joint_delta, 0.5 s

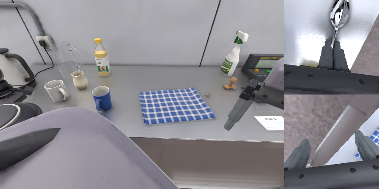R joints 116 9 -83 94 -63 99 -92, 341 6 241, 0 0 -100, 0 100 0, 94. L joints 90 145 -97 94 -90 83 -94, -17 676 20, 0 1 -100, -68 -73 -1, 6. Torso joints 384. Head 47 38. Camera 117 63 422, 54 58 -61, 73 -68 0

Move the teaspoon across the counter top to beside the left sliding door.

L499500502500501501500530
